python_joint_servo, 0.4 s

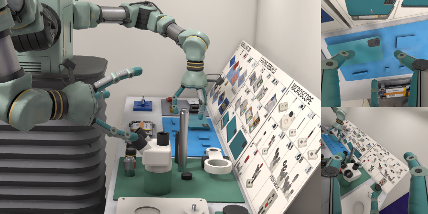R joints 12 121 -85 125 33 84 70, 284 -423 1028, 82 57 -7, 57 -82 3, 142, tips 0 -82 147, 71 41 147, -71 41 147. L joints 89 45 -105 97 -119 88 -43, 506 255 827, 0 0 -100, 34 -94 0, 101, tips 0 59 147, 51 -29 147, -51 -29 147. Torso joints 331. Base. Camera 322 -1565 1313, 4 97 -25, 100 -3 3
right.servo_j([0.201, 2.112, -1.480, 2.177, 0.577, 1.468, 1.222])
right.gripper.move(0.142)
right.move_thumb(0.000, -0.082, 0.147)
right.move_index(0.071, 0.041, 0.147)
right.move_middle(-0.071, 0.041, 0.147)
left.servo_j([1.548, 0.779, -1.830, 1.701, -2.076, 1.544, -0.744])
left.gripper.move(0.101)
left.move_thumb(0.000, 0.059, 0.147)
left.move_index(0.051, -0.029, 0.147)
left.move_middle(-0.051, -0.029, 0.147)
torso.move(0.331)
base.move(0.000, 0.000, 0.000)

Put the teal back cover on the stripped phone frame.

left.servo_j([1.536, 0.755, -1.867, 1.578, -2.024, 1.477, -1.126])
left.gripper.move(0.102)
left.move_index(0.051, -0.030, 0.147)
left.move_middle(-0.051, -0.030, 0.147)
